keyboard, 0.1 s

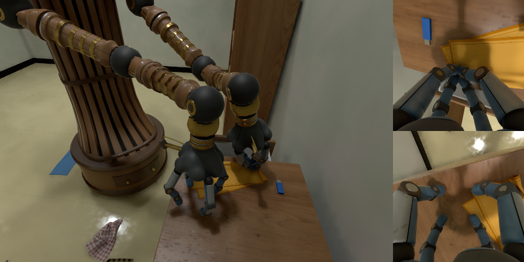R 4 504 341, -6 99 -14, 93 11 36, 83, tips 0 -51 179, 52 0 179, 0 51 179, -51 0 179. L 192 505 469, 25 97 0, -67 18 -72, 2, tips 0 11 180, 13 3 182, -1 -11 182, -14 -3 180. Camera 817, 0 62 79, 100 -1 0

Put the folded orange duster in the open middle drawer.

R> f2 w1 L> x2
